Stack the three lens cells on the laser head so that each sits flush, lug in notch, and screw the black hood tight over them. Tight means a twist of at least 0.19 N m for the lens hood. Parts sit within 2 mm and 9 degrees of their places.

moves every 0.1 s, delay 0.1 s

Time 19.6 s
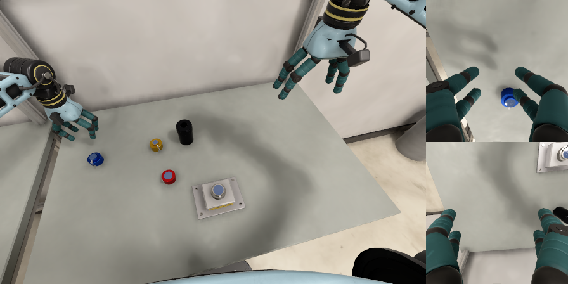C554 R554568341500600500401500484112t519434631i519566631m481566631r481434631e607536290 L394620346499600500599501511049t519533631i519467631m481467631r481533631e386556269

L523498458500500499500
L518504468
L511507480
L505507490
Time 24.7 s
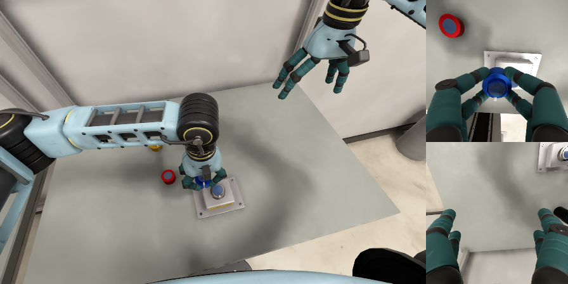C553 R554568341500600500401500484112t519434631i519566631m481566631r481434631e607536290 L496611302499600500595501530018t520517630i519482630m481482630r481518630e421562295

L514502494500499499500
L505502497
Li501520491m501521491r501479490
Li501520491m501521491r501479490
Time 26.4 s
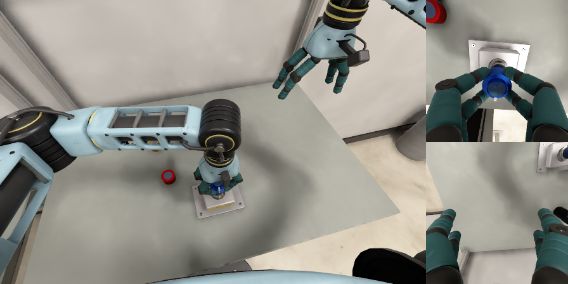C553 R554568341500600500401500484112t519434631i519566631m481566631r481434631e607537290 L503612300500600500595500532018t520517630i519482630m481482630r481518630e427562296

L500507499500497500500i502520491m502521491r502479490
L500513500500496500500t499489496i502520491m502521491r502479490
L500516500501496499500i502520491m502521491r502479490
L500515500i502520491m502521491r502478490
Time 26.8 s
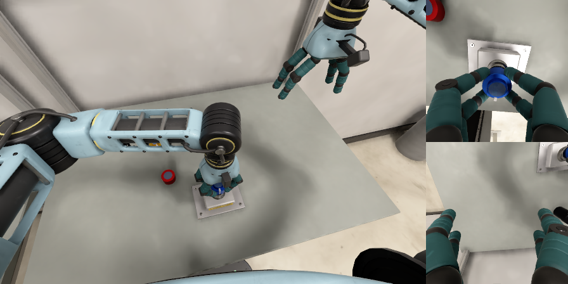C553 R554568341500600500401500484112t519434631i519566631m481566631r481434631e607537290 L503614300500600499594501535018t519517630i519482630m481482630r481518630e427563296

L499512499i502520491m502521491r502478490
L499510499500499500500i502520491m502521491r502478490
L499508499i502520491m502521491r502478490
L499505499i502520491m502521491r502478490
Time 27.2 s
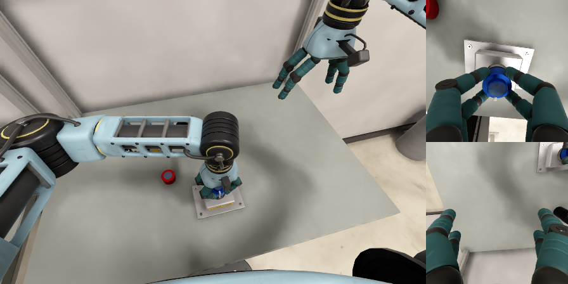C553 R554568341500600500401500484112t519434631i519566631m481566631r481434631e607536290 L503619300500600500593500537018t519517630i519482630m481482630r481518630e427565295

Li502520491m502521491r502478490
Li502520491m502521491r502479490
Li502520491m502521491r502478490
Li502520491m502521491r502478490
Li502520491m502521491r502478490
L499501499t499492497i502515494m502516494r502483493
Lt500497499i501505498m501505498r501494498
Lt500501500i500499500m500499500r500501500
Lt500503500i500497500m500497500r500503500
Lt500505500i500495500m500495500r500505500
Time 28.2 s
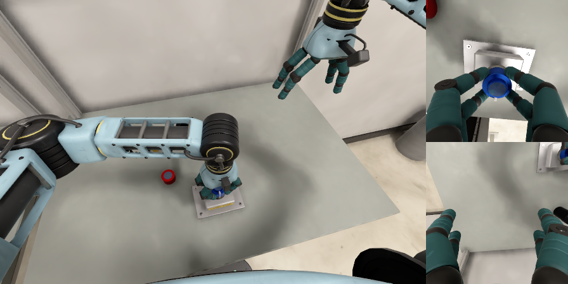C553 R554568341500600500401500484112t519434631i519566631m481566631r481434631e607537291 L503620301500600500593500537021t520518630i519481630m481480630r481520630e427566295

Lt499510501i500491501m500491501r500509501
Lt499510501i500490501m500490501r500510501
Lt499506501i500494501m500494501r500506501
Lm500498500r500502500
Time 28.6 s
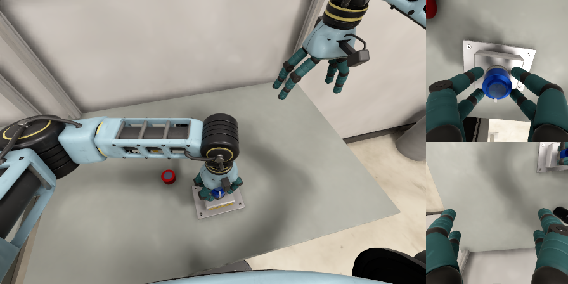C553 R554568341500600500401500484112t519434631i519566631m481566631r481434631e607536290 L503620300500600500593500537041t519529631i519471631m481471631r481530631e427566295

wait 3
L499496499t500504500i500496500m500496500r500504500
L499490499
L498476500
L494464503
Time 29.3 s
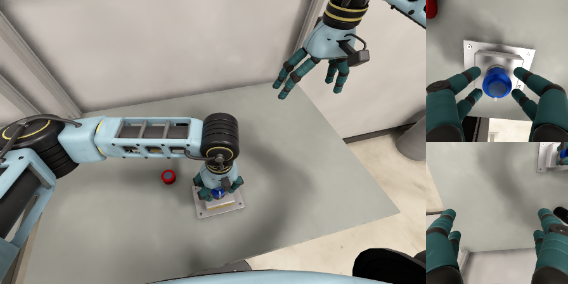C553 R554568341500600500401500484112t519434631i519566631m481566631r481434631e607536290 L503619300500600500593500537047t518532631i519469631m481469631r481532631e427566295

L478462516
L461467531500501500500
L447479543
L440490549500502500500
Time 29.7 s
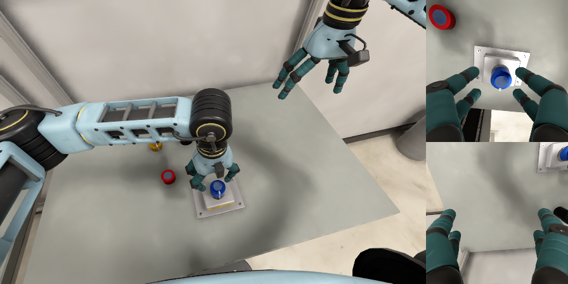C553 R554568341500600500401500484112t519434631i519566631m481566631r481434631e606536291 L495607307501600500593499536049t518533631i519467631m481467631r481533631e418559294

L438500551
L438507551
L438514551501501501500
L439519550501502501500
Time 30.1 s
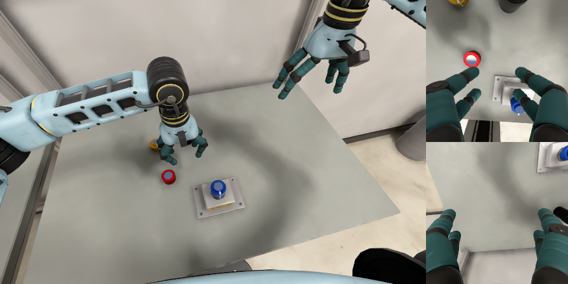C553 R554568341500600500401500484112t519434631i519566631m481566631r481434631e607537290 L478606322501600500594499535049t518533631i519467631m481467631r481533631e408558290

L442524547
L446527544501502501500
L456528535
L467525527
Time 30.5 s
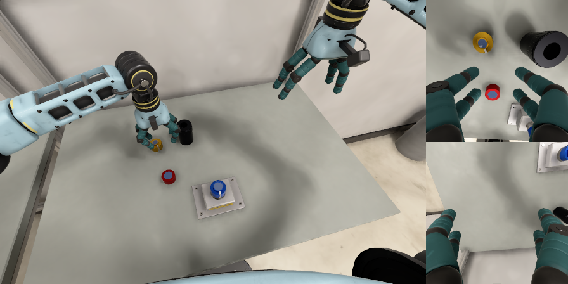C553 R554568341500600500401500484112t519434631i519566631m481566631r481434631e607537290 L458613338501600499594500533049t518533631i519467631m481467631r481533631e402559286

L480519515501501500500
L490513507
L496507502
L499503500
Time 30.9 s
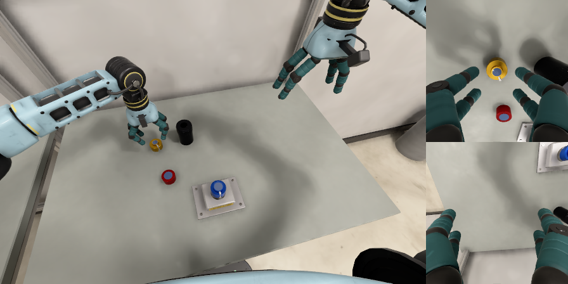C553 R554568341500600500401500484112t519434631i519566631m481566631r481434631e607536290 L450620345501600499595499532049t518533631i519467631m481467631r481533631e402561285

hold
hold
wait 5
L501499499
hold
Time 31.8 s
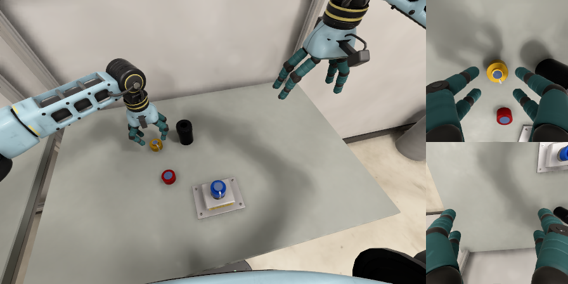C553 R554568341500600500401500484112t519434631i519566631m481566631r481434631e607536290 L449621345500600500595500532049t518533631i519467631m481467631r481533631e402562285

hold
hold
L499506498500500501500i500501500
L499514498t500495499i500507499m500507499r500493499
L500524498t500497500i500503500m500503500r500497500
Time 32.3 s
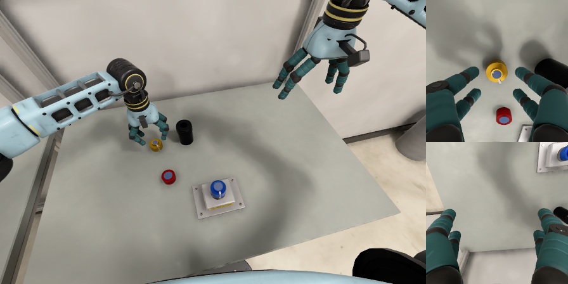C553 R554568341500600500401500484112t519434631i519566631m481566631r481434631e607536290 L450621345500600500595500532049t518533631i519467631m481467631r481533631e402562285

L500529498t500493499i500509499m500509499r500490499
L500526498t500500501i500499501m500499501r500500501
L499518498t500501500i500498500
L499509498
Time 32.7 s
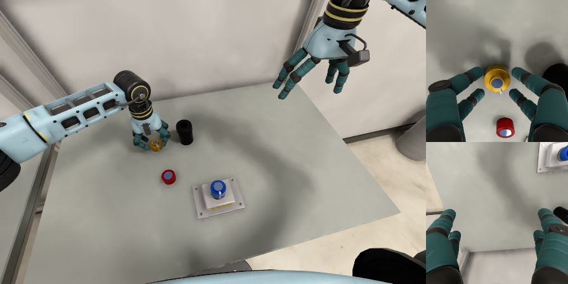C553 R554568341500600500401500484112t519434631i519566631m481566631r481434631e607536290 L450630345500600500595501532038t519528631i519474631m481473630r481526630e403565285

Li500498500r500502500
hold
L500500499t500494500i500506500m500506500r500493500
Lt500488500i500512500m500512500r500488500
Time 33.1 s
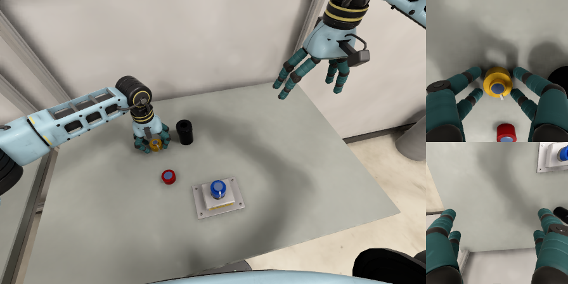C553 R554568341500600500401500484112t519434631i519566631m481566631r481434631e607536290 L450632345500600500595501532043t518530631i519470631m481470631r481529631e403566285

Lt500488500i500512500m500512500r500488500
Lt500498499i500504499m500505499r500496499
Lt500494498i500511496m500512496r500488496
Lt500488495i500520492m500520491r500480491
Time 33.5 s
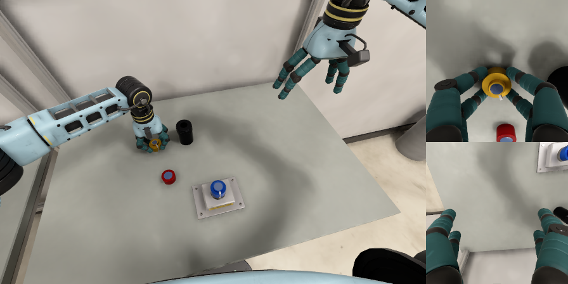C553 R554568341500600500401500484112t519434631i519566631m481566631r481434631e607536290 L450632345500600500595500532025t519520631i519479631m481479632r481520632e403566285

Lt500485495i500523491m500523490r500476490
Lt500486495
hold
hold
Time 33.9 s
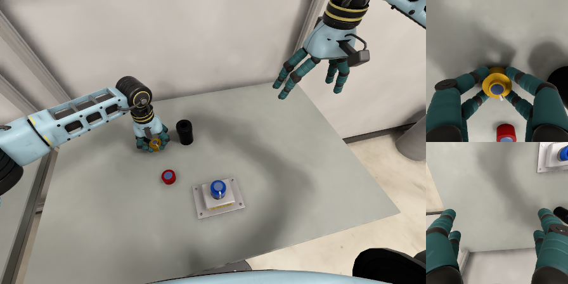C553 R554568341500600500401500484112t519434631i519566631m481566631r481434631e607536290 L450632345500600500595500532020t519518630i519482630m481482630r481518630e403566285

L500493499
L500485499
L500467499500501500500
L502450497500503500500
L512439488500506500500
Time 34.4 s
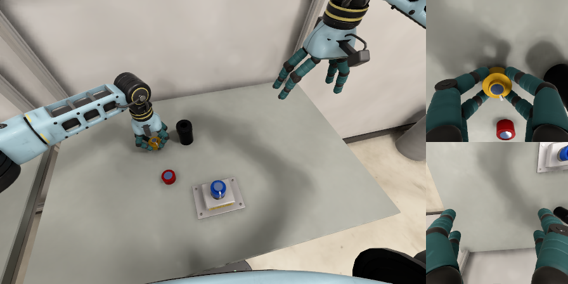C553 R554568341500600500401500484112t519434631i519566631m481566631r481434631e607536290 L450628345500600500595500532020t519518630i519482630m481482630r481518630e403565285

L525439477500509500500
L541456463500511500500
L553475454499513500500
L561491447499513500500
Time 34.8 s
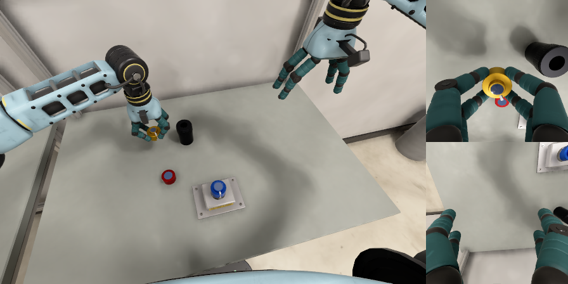C553 R554568341500600500401500484112t519434631i519566631m481566631r481434631e607536290 L459608337500600501598500522020t519518630i519482630m481482630r481518630e402557286

L564497445499513500500
L564497444499513500500
L564494444499513500500
L562491445499512500500
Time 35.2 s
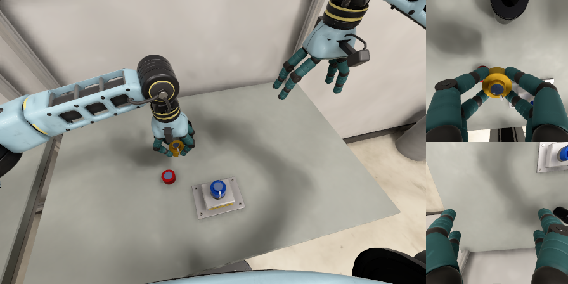C553 R554568341500600500401500484112t519434631i519566631m481566631r481434631e607536290 L477607322499600501600501509020t519518630i519482630m481482630r481518630e408558290

L558491448499512499500
L549494455499510499500
L539499464499508499500
L524503477500505499500
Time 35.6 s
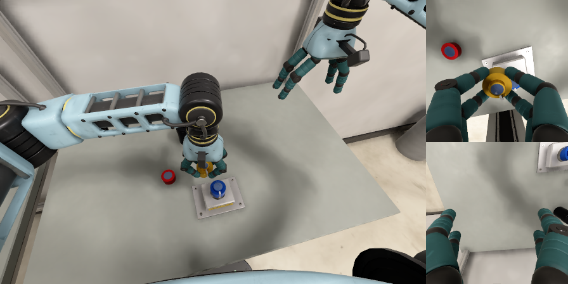C553 R554568341500600500401500484112t519434631i519566631m481566631r481434631e607536290 L497605306499600501600501495020t519518630i519482630m481482630r481518630e422558296

L512505487500503499500
hold
hold
hold
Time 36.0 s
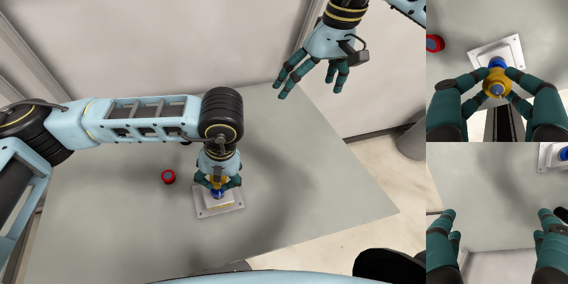C553 R554568341500600500401500484112t519434631i519566631m481566631r481434631e606536291 L503606300500600500600500491020t519518630i519482630m481482630r481518630e427559297

L500500499
hold
hold
L499505499500501500500i501521491m501520492r501478491
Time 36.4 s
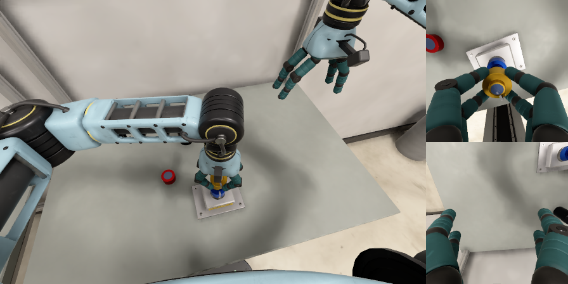C553 R554568341500600500401500484112t519434631i519566631m481566631r481434631e607537290 L503606300500600500600500490020t519518630i519482630m481482630r481518630e427559297

L499511499500502500500
L499516499
L499517499500502500500
L499514498
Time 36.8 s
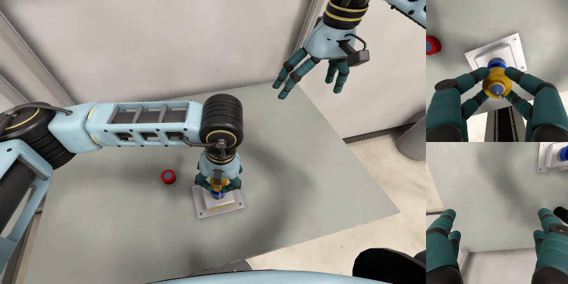C553 R554568341500600500401500484112t519434631i519566631m481566631r481434631e607537290 L503611300500600500599500488020t519518630i519482630m481482630r481518630e427561297

L499511499
L499508499
L499507499i501522491m501520492r501478491
Li501522491m501520492r501478491
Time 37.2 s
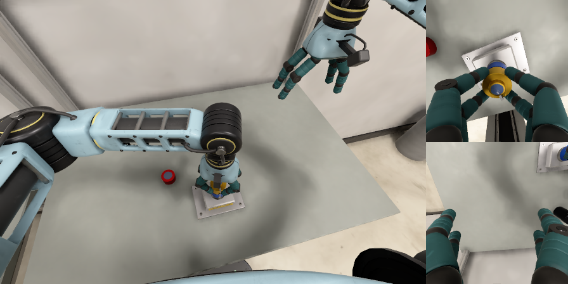C553 R554568341500600500401500484112t519434631i519566631m481566631r481434631e607536290 L503614300500600500599500488020t519518630i519482630m481482630r481518630e427562296

Li501522491m501520492r501478491
Li501522491m501520492r501478491
Li501522491m501520492r501478491
Li501522491m501520492r501478491
Li501522491m501520492r501478491
L499499499i501522491m501520492r501478491
Li502522491m502520492r502478491
Li502522491m502520492r502478491
Lt499488495i502522490m502520491r502478490
L499500499t499492497i501513495m501513495r501487495
Lt500499499i500502499m500502499r500498499
Lt500502500i500498500m500498500r500502500
Lt500504500i500496500m500496500r500504500
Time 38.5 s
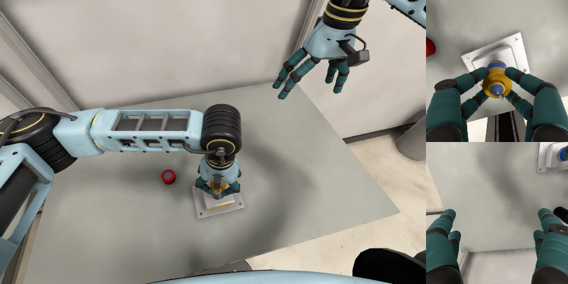C553 R554568341500600500401500484112t519434631i519566631m481566631r481434631e607536290 L503614300500600500599500488022t519519630i519480630m481481630r481519630e427563296

Lt500508500i500492500m500492500r500509500
Lt500509501i500491500m500490500r500510500
Lt499506501m500493500
Li500497501m500496501r500503501
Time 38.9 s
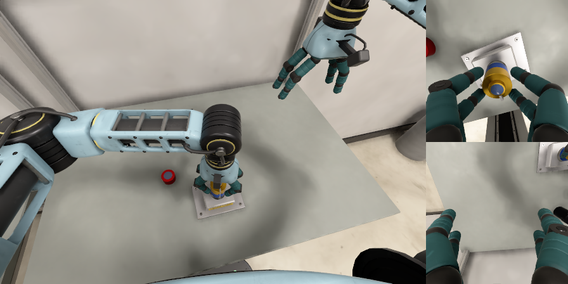C553 R554568341500600500401500484112t519434631i519566631m481566631r481434631e607536290 L503614300500600500599500488040t519528631i519472630m481472630r481529631e427563296

Lm500499501
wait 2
L499497499t500504501i500497500m500497500r500503500
L499493499i500496500m500496500r500504500
L499481499t500504500
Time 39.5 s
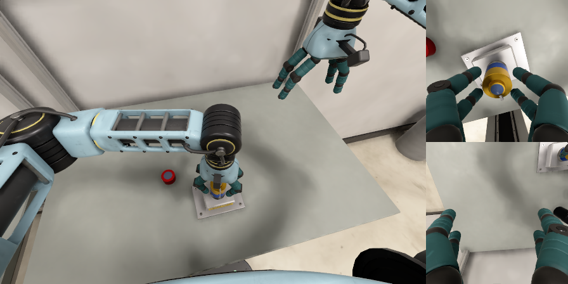C553 R554568341500600500401500484112t519434631i519566631m481566631r481434631e607537290 L503614300500600500599500488045t518531631i519470631m481470631r481530632e427563296

L497470500500499500500
L483465505500493500500
L467468511500484500500
L451483518500470500500
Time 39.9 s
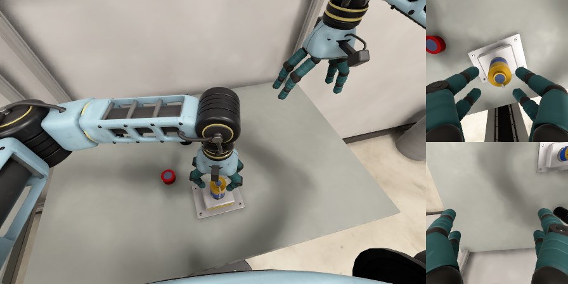C553 R554568341500600500401500484112t519434631i519566631m481566631r481434631e606536290 L501605301500600500600500492050t518533631i519467631m481467631r481533631e426559297

L443499521500457500500
L440515522499446500500
L442526521499441501500
L447533520500440501500
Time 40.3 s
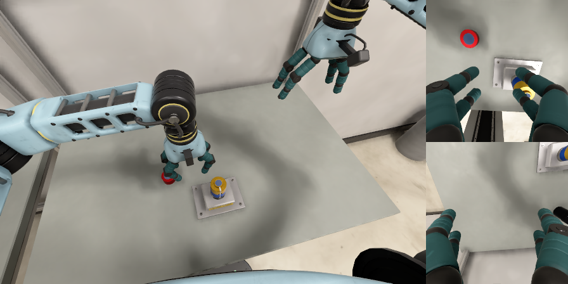C553 R554568341500600500401500484112t519434631i519566631m481566631r481434631e607536290 L480606309501600500588499548050t518533631i519467631m481467631r481533631e407560289

L453537517500443501500
L463535513500451501500
L473531509500462501500
L484521505501475501500
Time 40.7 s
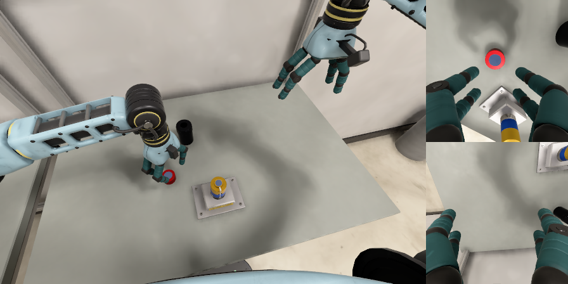C553 R554568341500600500401500484112t519434631i519566631m481566631r481434631e607537290 L468616314500600499550500587050t518533631i519467631m481467631r481533631e399563283

L493513502501485501500
L498506499
hold
L500500499500500500500
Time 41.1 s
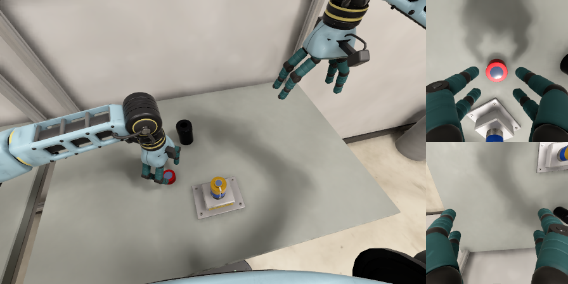C553 R554568341500600500401500484112t519434631i519566631m481566631r481434631e607537290 L465621315499600500533500594050t518533631i519467631m481467631r481533631e397566280

hold
hold
hold
L499506499t500498499i500504499m500504499r500496499
L499514498501500499500t500492499i500512498m500512498r500488498
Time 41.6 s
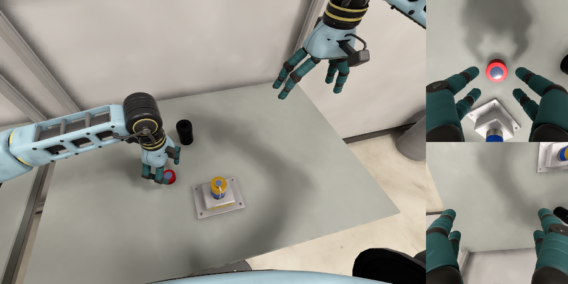C553 R554568341500600500401500484112t519434631i519566631m481566631r481434631e607537290 L465621315500600500534500594050t518533631i519467631m481467631r481533631e397566280

L499524498t500497500i500505499m500505499r500495499
L500529498t500491499i500513497m500513497r500486497
L499525499t500502501i500496501m500496501r500504501
L500518499
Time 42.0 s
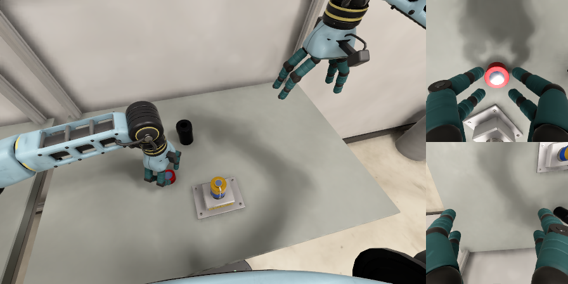C553 R554568341500600500401500484112t519434631i519566631m481566631r481434631e607537291 L465627315500600500534500594036t518528630i519475630m481475630r481525630e397569279

hold
hold
hold
Lt500494500i500506500m500506500r500494500
